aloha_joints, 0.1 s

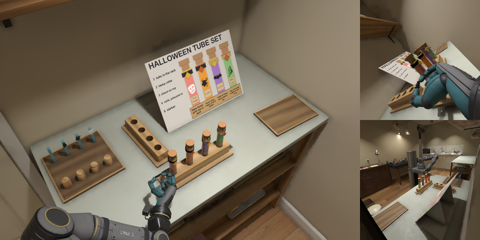R joints -22 73 -46 139 32 -80 137, 403 -261 104, 100 -9 -1, -9 -100 0, 12, tips 14 22 91, 14 55 92, 5 37 58. Torso joints 593. Base. Camera -73 -12 960, 55 -39 -74, -58 -82 0
[-0.376, 1.267, -0.803, 2.420, 0.556, -1.395, 2.396, 0.14, 0.014, 0.022, 0.091, 0.014, 0.055, 0.092, 0.005, 0.037, 0.058, 0.593, 0.000, 0.000, 0.000]

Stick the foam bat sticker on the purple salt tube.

[-0.261, 1.341, -0.862, 2.390, 0.469, -1.456, 2.486, 0.11, 0.014, 0.022, 0.090, 0.015, 0.052, 0.091, 0.005, 0.037, 0.058, 0.593, 0.000, 0.000, 0.000]
